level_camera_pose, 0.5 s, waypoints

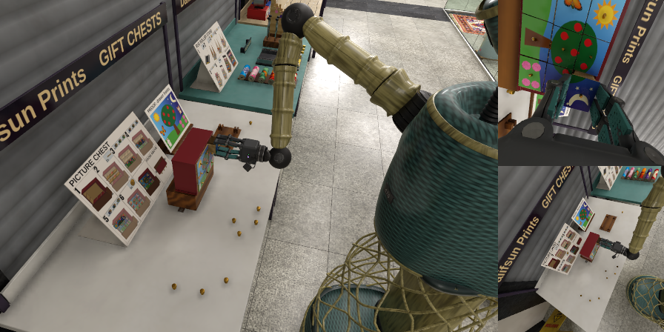R -69 784 999, -97 0 23, 0 -100 0, 45. Base. Camera 987, 3 66 75, 100 -5 0
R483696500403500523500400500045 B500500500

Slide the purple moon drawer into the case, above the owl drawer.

R480696501403500523500400500035
